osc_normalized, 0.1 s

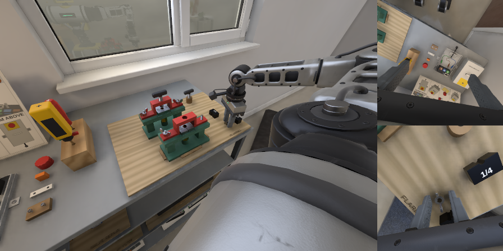R 267 -509 27, 0 1 -100, 82 -58 0, 32. L 405 161 505, 0 0 -100, 0 100 0, 110. Base. Head -48 44. Camera 95 -61 431, 49 -53 -69, -74 -67 0

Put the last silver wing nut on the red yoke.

[0.000, 0.000, 0.000, 0.000, 0.000, 0.000, 0.99, 0.000, 0.000, 0.000, 0.000, 0.000, 0.000, -1.00, 0.000, 0.000, 0.000, 0.000, 0.000]
